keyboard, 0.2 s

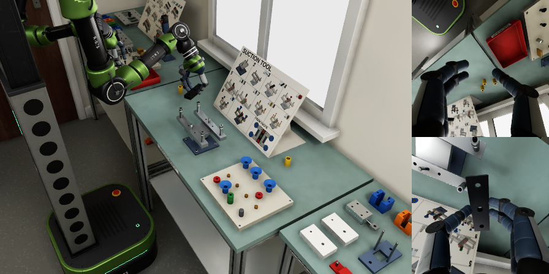R -50 801 1293, 0 100 1, -85 -1 52, 26, tips 0 -22 144, 12 21 146, -12 21 146. L -383 782 1511, 24 97 10, 17 -14 98, 42, tips 0 30 145, 12 -29 146, -12 -29 146. Base. Camera 970, 0 63 78, 100 1 0

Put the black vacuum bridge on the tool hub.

R> d9 r4 s44 e8 x15
